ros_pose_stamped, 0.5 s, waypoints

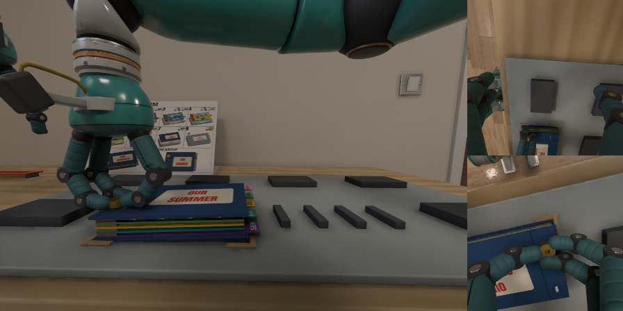R 377 140 37, 0 0 -100, 16 99 0, 1, tips 0 -12 128, 12 12 130, -12 0 128. L 416 360 143, 0 0 -100, 100 1 0, 124, tips 0 71 146, 12 -70 147, -12 -70 146. Base. Head 1 6. Camera 187 1 119, 99 2 -10, 2 -100 0
right_pose: {position: {x: 0.3775, y: 0.1402, z: 0.0366}, orientation: {x: 0.082, y: 0.997, z: -0.002, w: 0.001}}
right_gripper: {position: 0.0007}
right_thumb: {thumb_x: 0.0000, thumb_y: -0.0115, thumb_z: 0.1284}
right_index: {index_x: 0.0115, index_y: 0.0122, index_z: 0.1298}
right_middle: {middle_x: -0.0115, middle_y: 0.0003, middle_z: 0.1284}
left_pose: {position: {x: 0.4158, y: 0.3604, z: 0.1433}, orientation: {x: -0.704, y: -0.710, z: 0.001, w: 0.003}}
left_gripper: {position: 0.1242}
left_thumb: {thumb_x: 0.0000, thumb_y: 0.0713, thumb_z: 0.1458}
left_index: {index_x: 0.0115, index_y: -0.0702, index_z: 0.1467}
left_middle: {middle_x: -0.0115, middle_y: -0.0698, middle_z: 0.1462}
base: {forward: 0.0000, left: 0.0000, turn_left: 0.000}
head: {pan: 0.021, tilt: 0.101}

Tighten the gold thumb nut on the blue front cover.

right_pose: {position: {x: 0.3755, y: 0.1402, z: 0.0366}, orientation: {x: 0.580, y: 0.815, z: -0.001, w: 0.003}}
right_gripper: {position: 0.0000}
right_thumb: {thumb_x: 0.0000, thumb_y: 0.0014, thumb_z: 0.1201}
right_index: {index_x: 0.0115, index_y: -0.0003, index_z: 0.1230}
right_middle: {middle_x: -0.0115, middle_y: -0.0013, middle_z: 0.1278}
left_pose: {position: {x: 0.4148, y: 0.3607, z: 0.1441}, orientation: {x: -0.704, y: -0.710, z: -0.001, w: 0.005}}
left_gripper: {position: 0.1236}
left_thumb: {thumb_x: 0.0000, thumb_y: 0.0715, thumb_z: 0.1459}
left_index: {index_x: 0.0115, index_y: -0.0696, index_z: 0.1463}
left_middle: {middle_x: -0.0115, middle_y: -0.0699, middle_z: 0.1461}
base: {forward: 0.0001, left: 0.0002, turn_left: 0.000}
head: {pan: 0.023, tilt: 0.101}
